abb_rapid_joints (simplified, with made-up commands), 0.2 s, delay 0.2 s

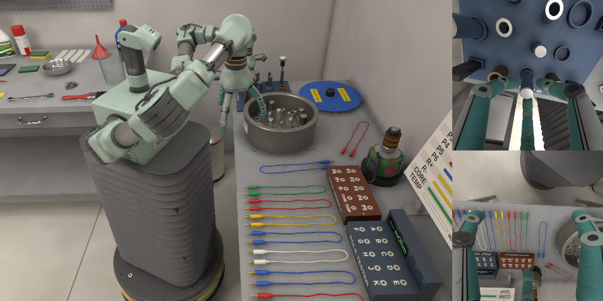R joints 127 12 -80 87 -105 137 122, 383 -8 1162, 0 0 -100, 0 100 0, 142, tips 0 -82 147, 71 41 147, -71 41 147. L joints 77 123 -69 117 -119 117 -61, 147 589 922, 0 0 -100, 95 -30 0, 33, tips 0 24 147, 21 -12 146, -21 -12 147. Torso joints 253. Base. Camera 754 -776 1707, -37 69 -63, 89 45 -2
T_ROB_R: MoveAbsJ [126.6,12.4,-79.5,86.9,-105.4,137.3,121.9], v10, fine, tool0;
T_ROB_R: g_MoveTo 142.1;
T_ROB_R: Set_thumb [0.0,-81.8,146.7];
T_ROB_R: Set_index [70.7,40.7,146.7];
T_ROB_R: Set_middle [-70.7,40.7,146.7];
T_ROB_L: MoveAbsJ [76.8,123.0,-69.0,117.3,-118.6,117.3,-60.8], v10, fine, tool0;
T_ROB_L: g_MoveTo 32.6;
T_ROB_L: Set_thumb [0.0,24.0,146.7];
T_ROB_L: Set_index [21.4,-12.2,146.4];
T_ROB_L: Set_middle [-21.0,-12.1,146.8];
Set_torso [252.9];
Set_base [0.0,0.0,0.0];

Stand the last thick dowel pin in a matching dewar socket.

T_ROB_L: g_MoveTo 17.6;
T_ROB_L: Set_thumb [0.0,16.9,146.8];
T_ROB_L: Set_index [14.7,-8.8,146.1];
T_ROB_L: Set_middle [-14.2,-8.0,146.9];
Set_base [0.0,0.1,0.0];
